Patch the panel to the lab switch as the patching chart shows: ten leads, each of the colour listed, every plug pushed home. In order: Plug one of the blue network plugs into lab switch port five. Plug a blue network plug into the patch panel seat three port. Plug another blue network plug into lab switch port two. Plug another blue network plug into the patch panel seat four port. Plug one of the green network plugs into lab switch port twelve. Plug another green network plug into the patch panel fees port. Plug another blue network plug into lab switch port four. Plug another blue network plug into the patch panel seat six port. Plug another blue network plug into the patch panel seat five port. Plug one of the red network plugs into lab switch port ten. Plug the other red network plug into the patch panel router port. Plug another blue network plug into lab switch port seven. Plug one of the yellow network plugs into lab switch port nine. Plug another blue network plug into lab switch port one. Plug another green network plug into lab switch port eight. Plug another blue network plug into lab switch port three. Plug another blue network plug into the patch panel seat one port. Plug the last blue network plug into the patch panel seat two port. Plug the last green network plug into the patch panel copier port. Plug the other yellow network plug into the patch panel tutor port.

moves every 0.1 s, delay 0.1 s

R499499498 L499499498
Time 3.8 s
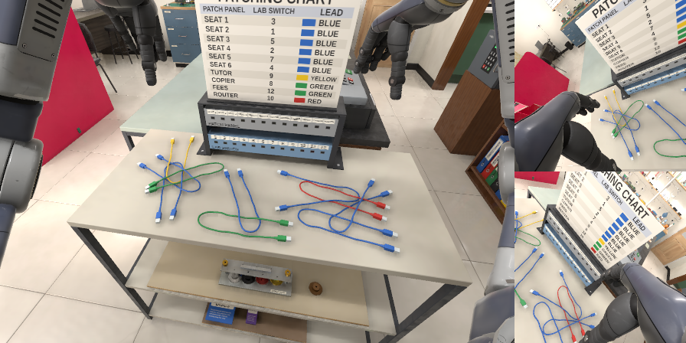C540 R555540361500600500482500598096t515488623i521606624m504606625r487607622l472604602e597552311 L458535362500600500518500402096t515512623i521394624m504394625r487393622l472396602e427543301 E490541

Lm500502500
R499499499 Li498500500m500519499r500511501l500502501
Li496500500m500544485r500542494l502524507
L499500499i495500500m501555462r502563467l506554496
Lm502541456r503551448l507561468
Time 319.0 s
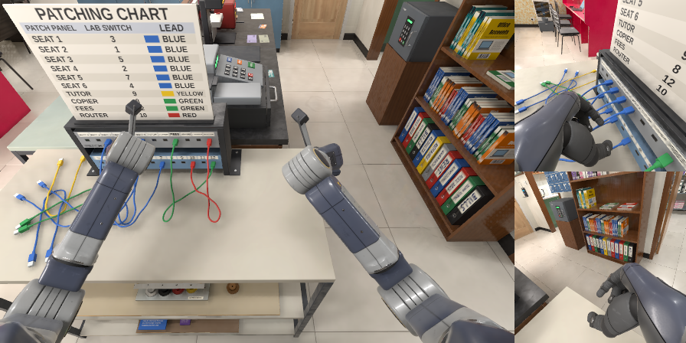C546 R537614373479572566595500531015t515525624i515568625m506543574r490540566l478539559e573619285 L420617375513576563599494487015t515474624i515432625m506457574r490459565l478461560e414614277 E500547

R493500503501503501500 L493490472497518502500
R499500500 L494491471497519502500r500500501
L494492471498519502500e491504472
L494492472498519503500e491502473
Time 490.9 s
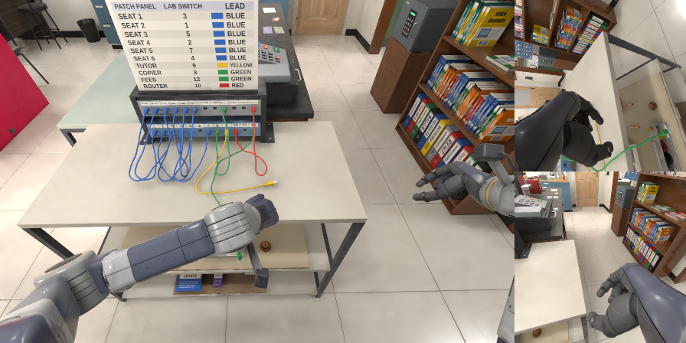C546 R594606338455585528552500585015t515526624i515568626m506543574r490540566l479539560e596622250 L499635333465586536416488447018t515476625i515430626m506457575r490460566l479461560e423612288 E500547

L499506499500499500500
L497515500500498499500i500501500
R498499499 L495526501500498499500
L493535502501497499500t500499500
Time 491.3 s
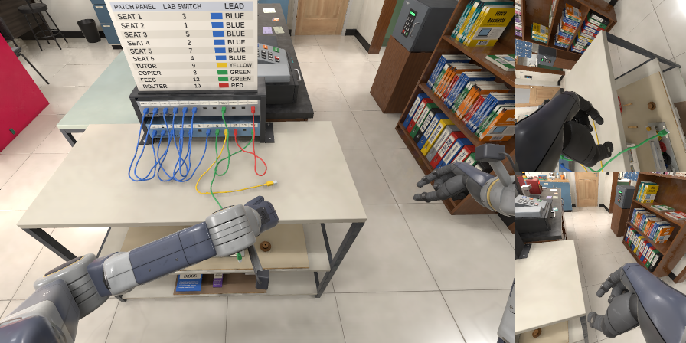C546 R594607338454585528552500585015t515526624i515568626m506543574r490540566l479539560e595622250 L498638333464586536417488445018t515476624i515430626m506457575r490460566l479461560e422613286 E500547

L492541502501496498500
R499499499 L493543501501495498500e495511478
L494543501501496498500
L494542501500497498500
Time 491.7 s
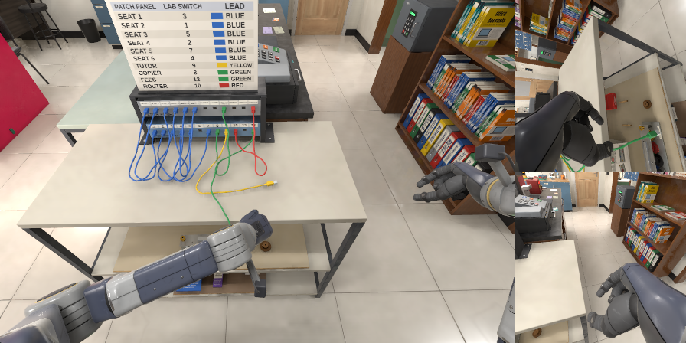C546 R594607338454585528552500585015t515526624i515568626m506543574r490540566l479539560e595622250 L496656334464587534420491440017t515476624i515430626m506457575r490460566l479461560e420619277 E500547

L494539502500498499500
L494535502
L493532502500499500500
L493529502
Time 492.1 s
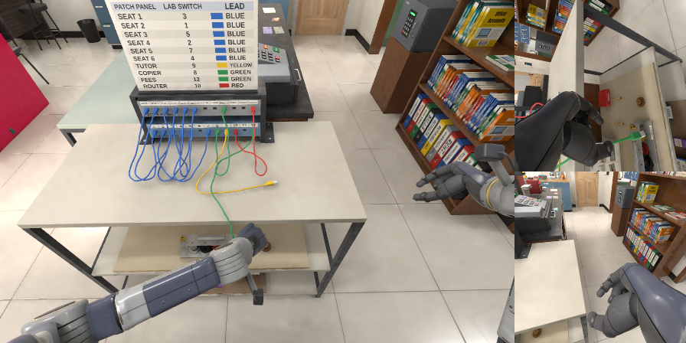C546 R594607338455585528552500585015t515526624i515568626m506543574r490540566l479539560e595622250 L494673335464587533422492438017t515475624i515430626m506457575r490460566l479461560e420622270 E500547

L495522501
L496513501
L498505500
L499501499
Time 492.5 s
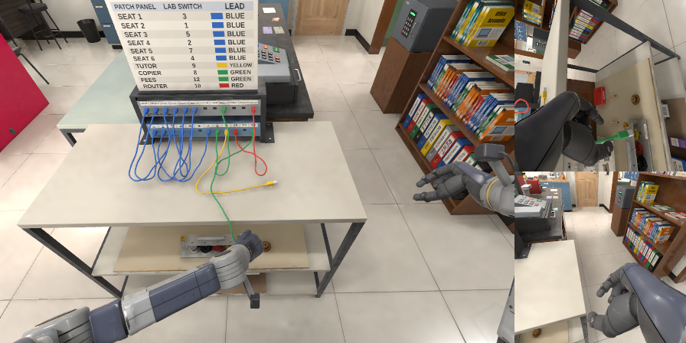C546 R594607338455585528552500585015t515526624i515568626m506543574r490540566l479539560e595622250 L491683336464587533423491437017t515475624i515430626m506457575r490460566l479461560e421623268 E500547

hold
hold
L499504499501500499500t500499500i500501500
L499509499501501499500i500502500
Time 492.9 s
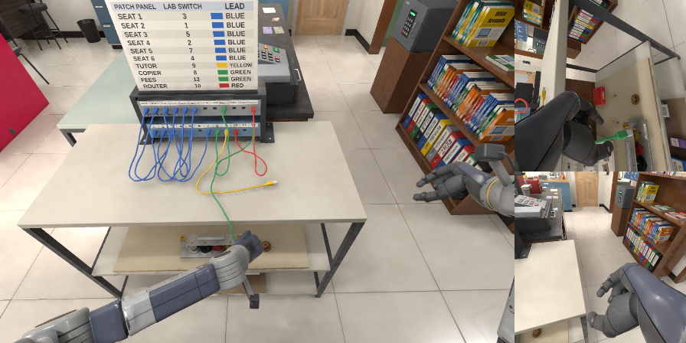C546 R594607338455585528552500585015t515526624i515568626m506543574r490540566l479539560e595622250 L491684336464587533423492437017t515475624i515430626m506457575r490460566l479461560e421623268 E500547

L498515500502501500500t500494499i500506499m500500499r500500499l500500499e501501500
L497520500502501500500t500498500i500503500m500499500r499500500e502502498
L497520501502502500500t500494499i500507499m500500499r500500499
L495518502502502500500t500500501i499500500m500500501r500500501
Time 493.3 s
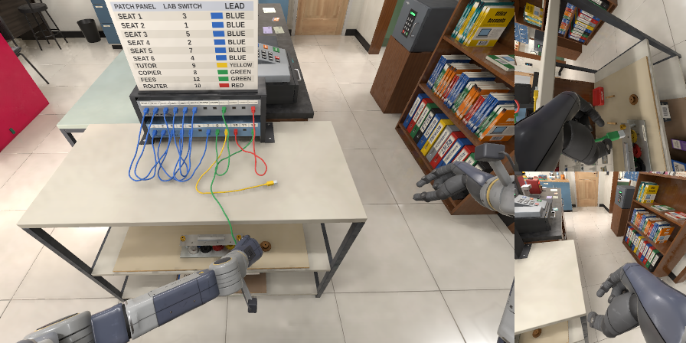C546 R594606338455585528552500585015t515526624i515568626m506543574r490540566l479539560e595622250 L491691336465587536422493438012t515472624i516434625m506456574r490460566l479461559e421624266 E500547

L494513503l500500501
L493508505t500502500
L495505506i500499500
L497503504
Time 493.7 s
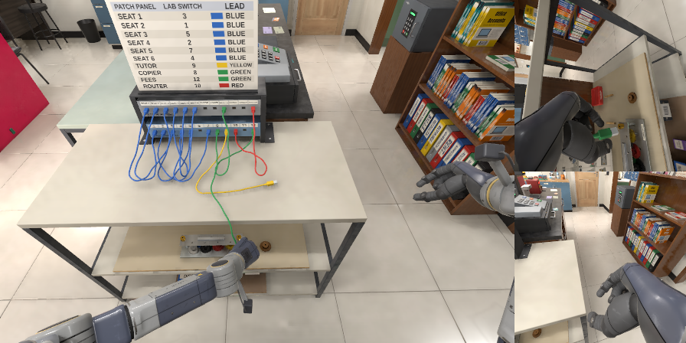C546 R594606338455585528552500585015t515526624i515568626m506543574r490540566l479539560e595622250 L488697339465586537421494439011t515472624i515435625m506457575r490460567l478461560e422625266 E500547

L498501501m500500499
L498500500
hold
Lt500497500i500503500
Lt500496500i500504500
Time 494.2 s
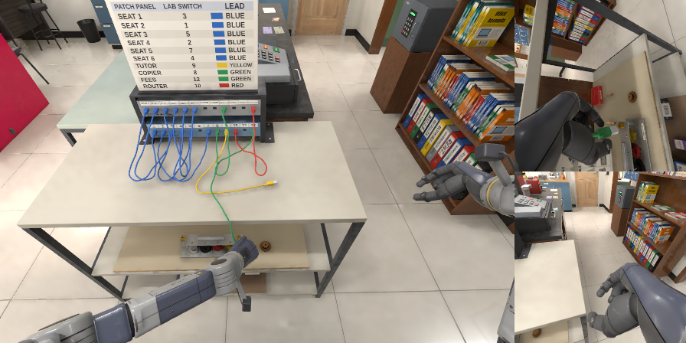C546 R594606338455585528552500585015t515526624i515568626m506543574r490540566l479539560e595622250 L488697340465586537421494439011t515472624i515435625m506456574r490460567l478461560e422624266 E500547

Li500504500
Lt500497500i501504500
Lt500497500i501504500
Lt500497500i501504500
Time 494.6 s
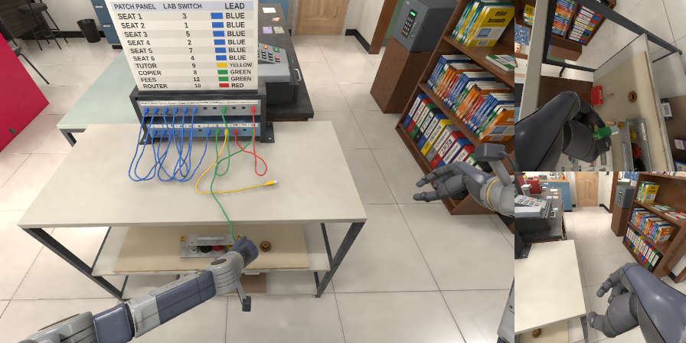C546 R594606338455585528552500585015t515526624i515568626m506543574r490540566l479539560e595622250 L488697340465586537421494439005t515468624i516440625m507457574r490460567l478461560e422624266 E500547

Lt499500500i500501500r500500499
Lt500490497i501511496m500500499r500500498l501500498
Lt502479492i503521491m500500497r500500497
Lt503471488i505528487r500500497l501500497
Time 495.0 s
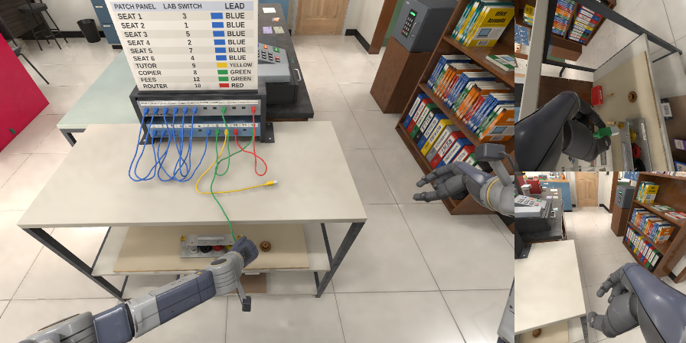C546 R594606338455585528552500585015t515526624i515568626m506543574r490540566l479539560e595622250 L488697340465586537421494439002t515467624i516442625m507457573r490460565l479461559e422624266 E500547

Lm500500497r500500497
Li505526487m500500497r500500497l501500497
Lt504472488i505527487m500500497r500500497
L500498499m500500497r500500497l500500498
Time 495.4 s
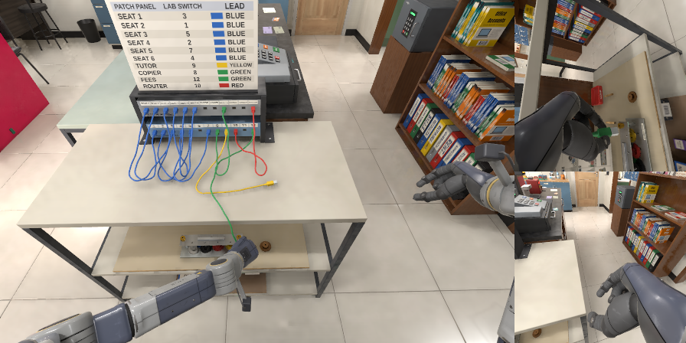C546 R594606338455585528552500585015t515526624i515568626m506543574r490540566l479539560e595622250 L488697340465586537421494439001t514466624i517443625m507456569r490460562l479461556e422624266 E500547

L500495499m500500497r500500497l500500498
L499492499
L499490499t504471488m500500497r500499498l500499498
L500493499
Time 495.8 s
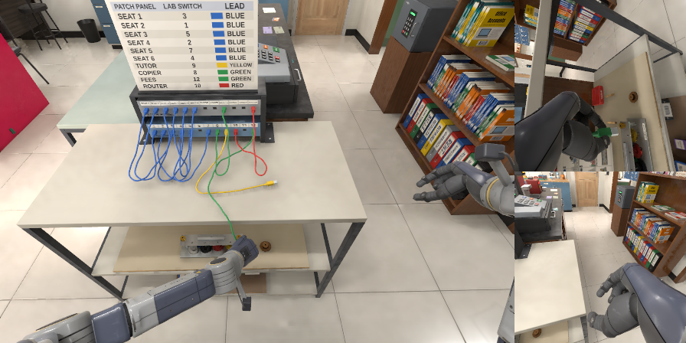C546 R594606338455585528552500585015t515526624i515568626m506543574r490540566l479539560e595622250 L488695340465586537421494439001t514465624i516443625m507456566r490461559l479460553e421624266 E500547

L500497499
Li505528486m500499498r499499499l500499499
hold
L500499499
L500493498r500498499l500499499
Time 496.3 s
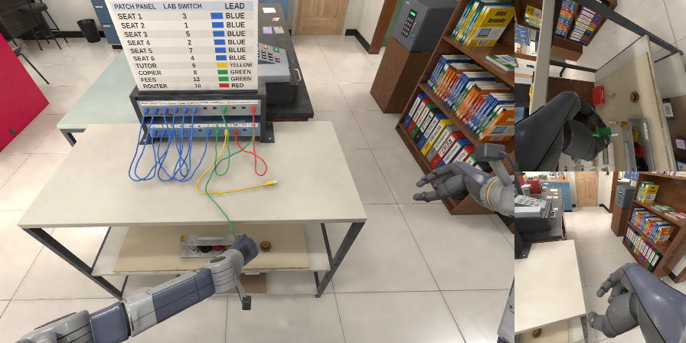C546 R594606338455585528552500585015t515526624i515568626m506543574r490540566l479539560e595622250 L488694340465586537421494439001t514465624i516443625m507455563r490459557l478459552e421624267 E500547

L500485497
L502474496
L503465496
L504460496
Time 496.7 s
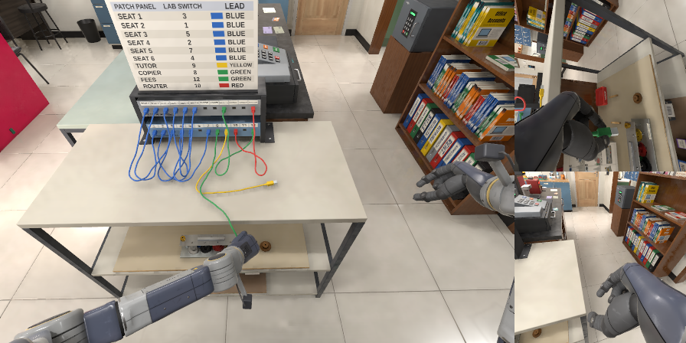C546 R594606338455585528552500585015t515526624i515568626m506543574r490540566l479539560e595622250 L489685338465586537421494439001t514465624i516443625m507455563r490457556l478458551e419623267 E500547

L505459496500499500500e495493510
L504459497499497499500e498494511
L503461498498494498500e503497509
L502463500496490496500e508500508
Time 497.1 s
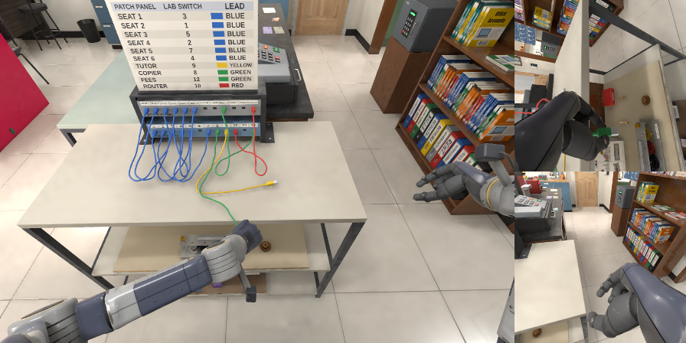C546 R594607338455585528552500585015t515526624i515568626m506543574r490540566l479539560e595622250 L491668337465587535423495437001t513465624i516443625m507455563r490457556l478458551e416620270 E500547

L502464501494487494500e513502510
L502465502494485494500e515501515
L502465503494484494500e516497519
L502467504493483493500e515495520
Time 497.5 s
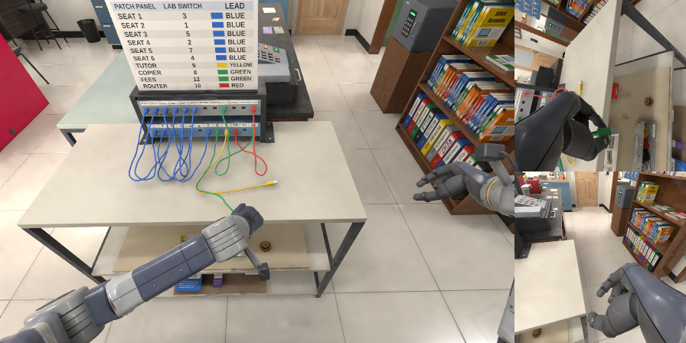C546 R594606338455585528552500585015t515526624i515568626m506543574r490540566l479539560e595622250 L492652338467592521436495423001t513465624i516443625m507455563r490457556l478458551e421620275 E500547

L500469504494483493500e513494519
L497475505495484493500
L494480506495484492500
L491486507496484492500
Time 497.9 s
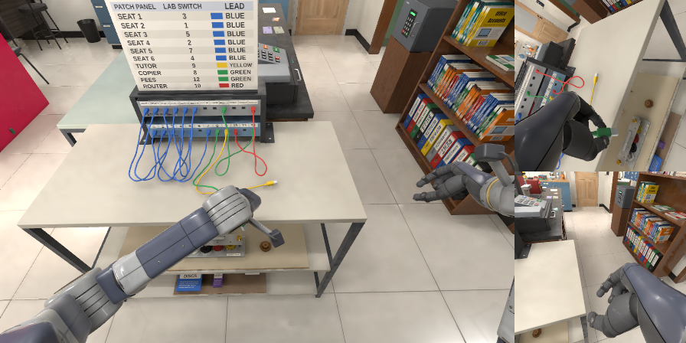C546 R594607338455585528552500585015t515526624i515568626m506543574r490540566l479539560e595622250 L492640339475597505457493410001t513465624i516443625m507455563r490457556l478458551e426618282 E500547

L489490508497484491500
L488491508497484491500
L488491507497484491500
L489491507498484491500
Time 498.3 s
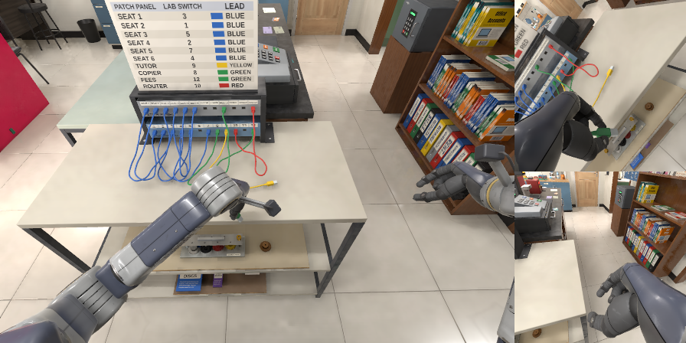C546 R594607338455585528552500585015t515526624i515568626m506543574r490540566l479539560e595622250 L488636343488599495479493402001t512465624i517443625m507455563r490457556l478458551e428618283 E500547

L489492506499484491500t507472488
L488492506500484491500
L488492507501483491500e498502497
L488492507501483491500
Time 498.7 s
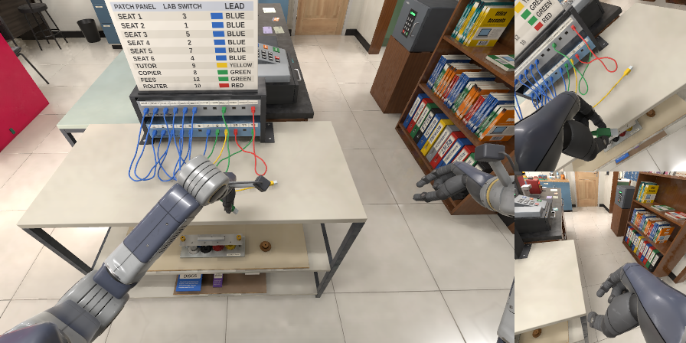C546 R594607338455585528552500585015t515526624i515568626m506543574r490540566l479539560e595622250 L484632346504600493503493400001t512465624i517443625m507455563r490457556l478458551e429619282 E500547

L488492507501484491500
L489492506502484491500
L489492505503484491500
L489491505504484491500
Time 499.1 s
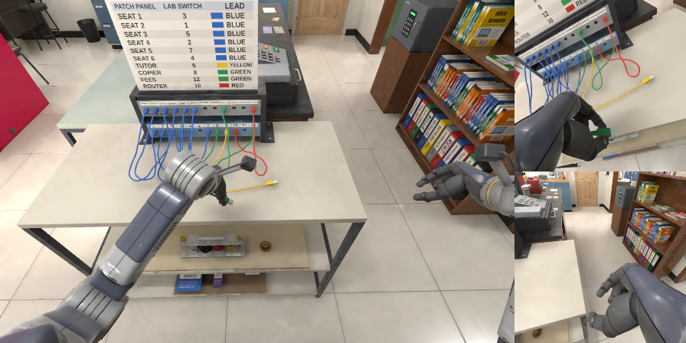C546 R594606338455585528552500585015t515526624i515568626m506543574r490540566l479539560e595622250 L480629350520598498527493404001t512465624i517443625m507455563r490457556l478458551e429620280 E500547

L489491505504484491500
L490492506504484492500t508472488
L490493506504484492500
L490493505505484492500
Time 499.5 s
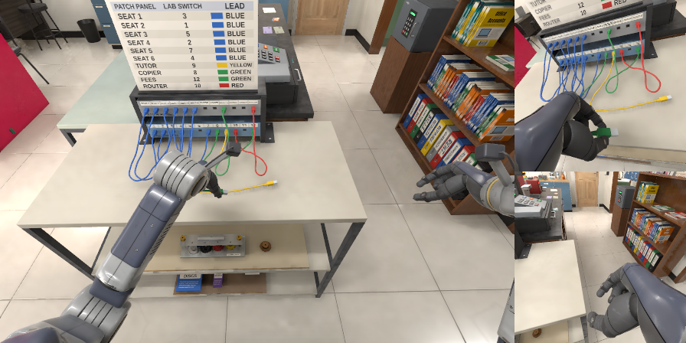C546 R594606338455585528552500585015t515526624i515568626m506543574r490540566l479539560e595622250 L476625353531594510548493413001t512465624i517443625m507455563r490457556l478458551e430623277 E500547

L490492505506484493500
L490492504507484493500e502503495
L490493504507484493500e501503495
L490493505507484494500e504503495
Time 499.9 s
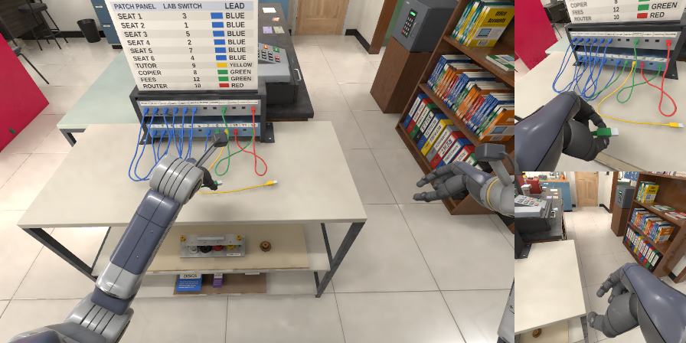C546 R594606338455585528552500585015t515526624i515568626m506543574r490540566l479539560e595622250 L472622356537589527568494426001t513465624i517443625m507455563r490457556l478458551e432624275 E500547

L490493505508484494500e505502496
L491492505508483495500
L491492505508483496500
L492492504509484496500
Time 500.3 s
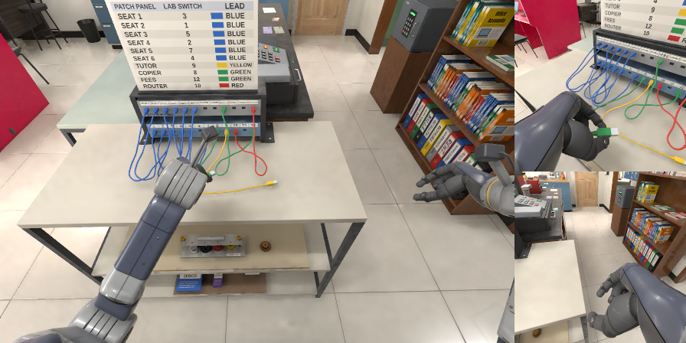C546 R594606338455585528552500585015t515526624i515568626m506543574r490540566l479539560e595622250 L468618360535581547583495445001t513465624i517443625m507455563r490457556l478458551e434626273 E500547

L492493504509484496500
L492493504509485497500
L493494504508486497500
L495496503506489498500
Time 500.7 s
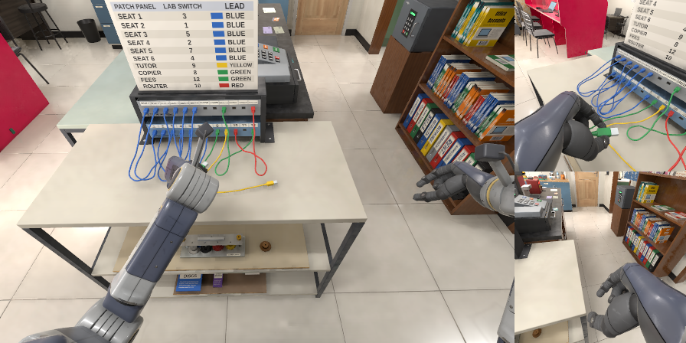C546 R594606338455585528552500585015t515526624i515568626m506543574r490540566l479539560e595622250 L464615362526572564594497465001t513465624i517443625m507455563r490457556l478458551e436626273 E500547

L496497503504493499500
L497498501502497499500
hold
hold
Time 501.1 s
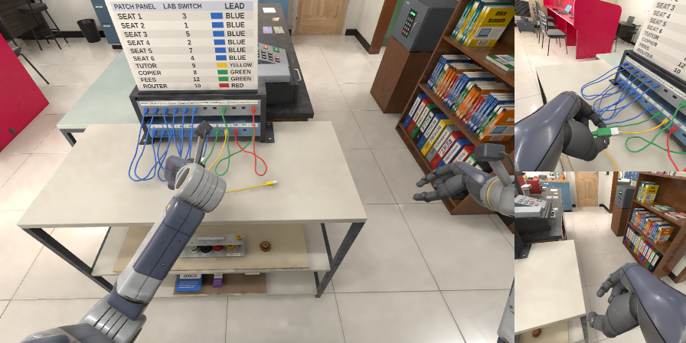C546 R594607338455585528552500585015t515526624i515568626m506543574r490540566l479539560e595622250 L462614364522568570596496474001t513465624i517443625m507455563r490457556l478458551e437626274 E500547

hold
hold
B503500500
B512498501
B524497501
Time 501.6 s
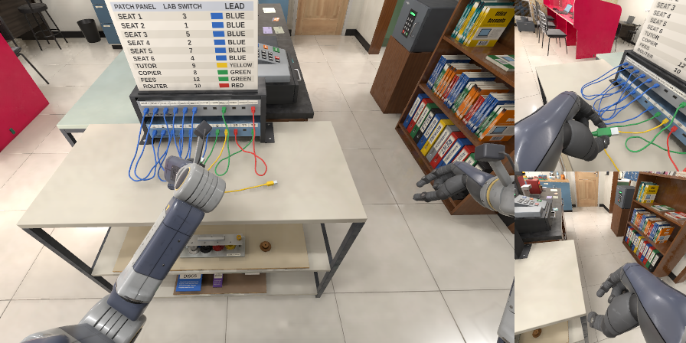C546 R594606338455585528552500585015t515526624i515568626m506543574r490540566l479539560e595622251 L462614364522568570596496474001t513465624i517443625m507455563r490457556l478458551e437626274 E500547

B535495502
B544494502
B550494502
B552494502
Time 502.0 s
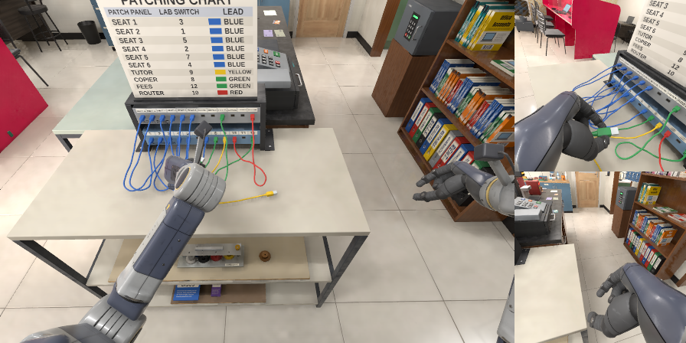C546 R594606339455585528552500585015t515526624i515568626m506543574r490540566l479539560e596622251 L462614364522568570596496474001t514465624i517443625m507455563r490457556l478458551e437626275 E500547

B551493502
B547493502
B541495502
B533496502
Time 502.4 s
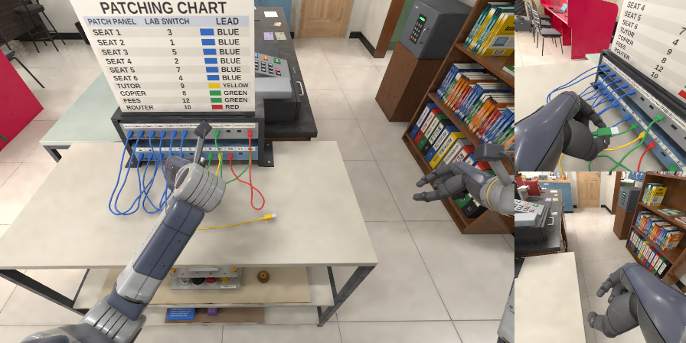C546 R594607338455585527552500585015t515526624i515568626m506543574r490540566l479539560e595622249 L462614364522568570596496474001t514465624i517443625m507455563r490457556l478458551e437626273 E500547

B522497501
B510498500
hold
hold
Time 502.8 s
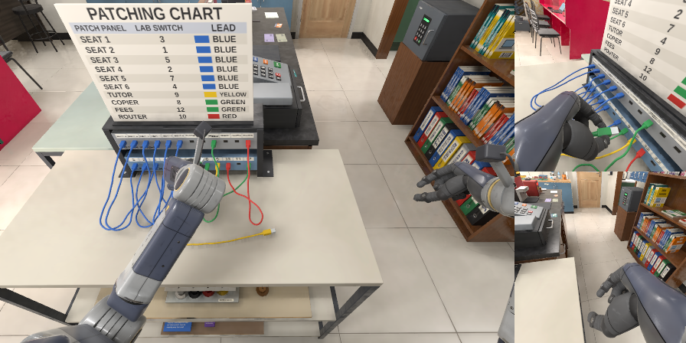C546 R594607337454585527552500585015t515526624i515568626m506543574r490540566l479539560e595622248 L462614363522569569596496474001t514465624i517443625m507455563r490457556l478458551e437626271 E500547

hold
hold
hold
hold
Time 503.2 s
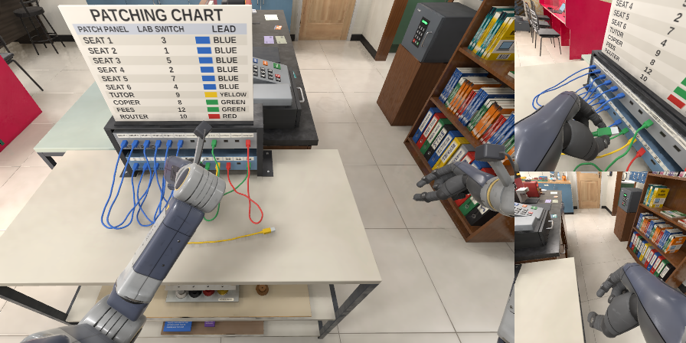C546 R594606338455585528552500585015t515526624i515568626m506543574r490540566l479539560e595622251 L462614364522568570596496474001t514465624i517443625m507455563r490457556l478458551e437626274 E500547

hold
hold
hold
hold
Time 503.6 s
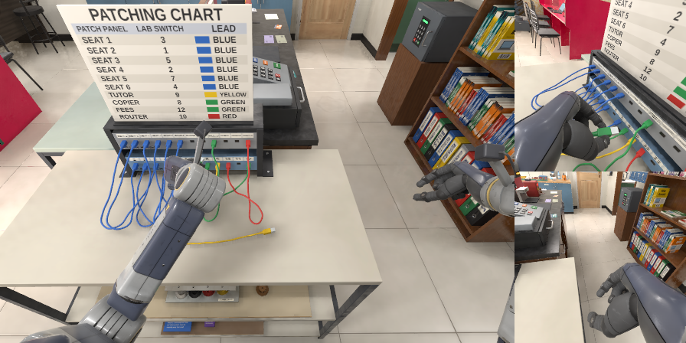C546 R594606338455585528552500585015t515526624i515568626m506543574r490540566l479539560e595622250 L462614364522568570596496474001t514465624i517443625m507455563r490457556l478458551e437626274 E500547

hold
hold
hold
hold
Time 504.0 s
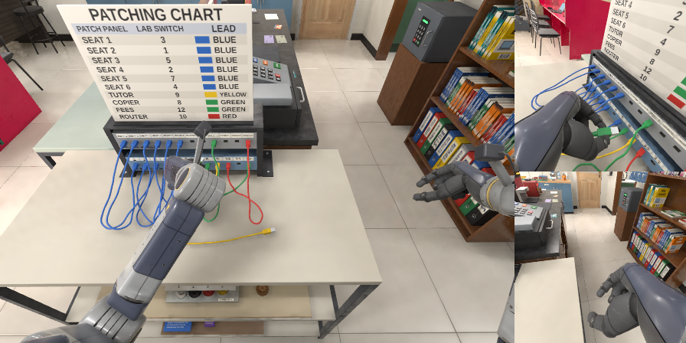C546 R594607338455585528552500585015t515526624i515568626m506543574r490540566l479539560e595622250 L462614364522568570596496474001t514465624i517443625m507455563r490457556l478458551e437626273 E500547

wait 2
L499500504499498500500
L499501510498495500500
L498502517497490500500
L498503523496487501500
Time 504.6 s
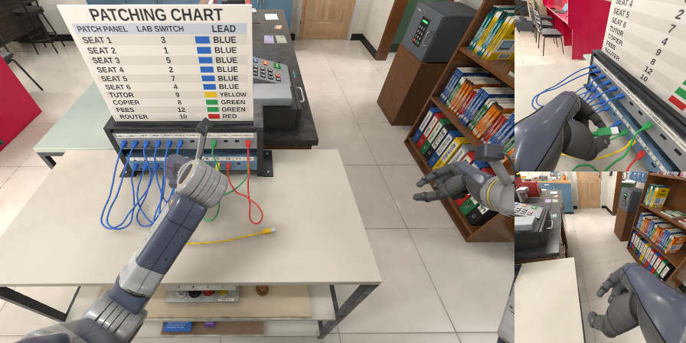C546 R594606338455585528552500585015t515526624i515568626m506543574r490540566l479539560e595622250 L462614366519569569597496477001t514465624i517443625m507455563r490457556l478458551e438625277 E500547

L497503527495485500500
L497504529495484500500
L497507528496486500500
L498511526496489499500
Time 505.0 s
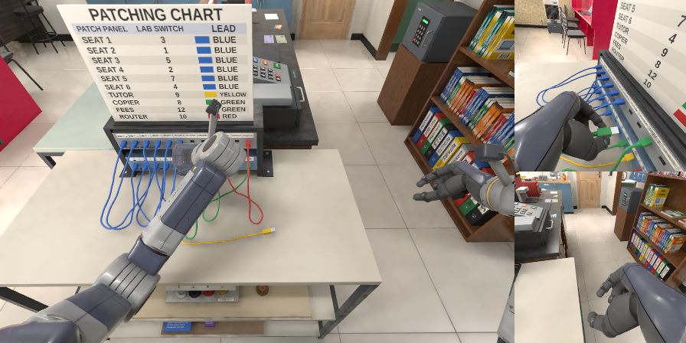C546 R594607338455585528552500585015t515526624i515568626m506543574r490540566l479539560e595622250 L461616378504574567600496499001t514465624i517443625m507455563r490457556l478458551e443616291 E500547

L498513523497492499500
L499513520499495500500
L499510514
L499505508500499500500
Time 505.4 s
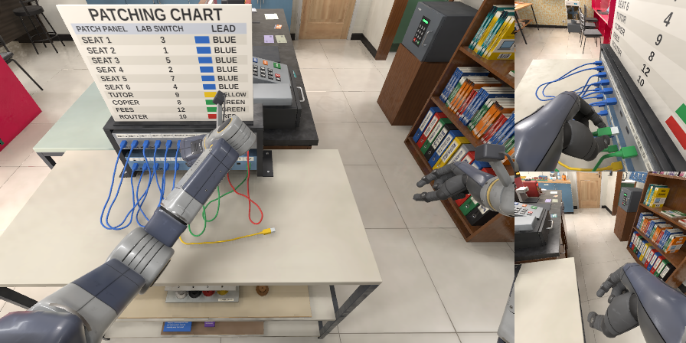C546 R594607338455585528552500585015t515526624i515568626m506543574r490540566l479539560e595622250 L460622389495577564599495513001t514465624i517443625m507455563r490457556l478458551e449609299 E500547

L499501503
hold
hold
hold
